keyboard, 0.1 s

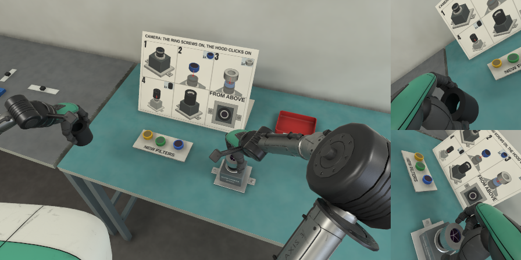R 71 733 500, 0 100 0, -28 0 96, 44, tips 16 6 125, 15 87 125, 6 44 74, -10 40 66, -21 39 59. L -392 664 568, 0 100 0, -18 0 -98, 49, tips 15 -13 124, 24 -78 125, 6 -76 125, -10 -43 56, -22 -42 51. Camera 1636, -5 77 64, 100 6 0

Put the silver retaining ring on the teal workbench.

R> e2 L> x15
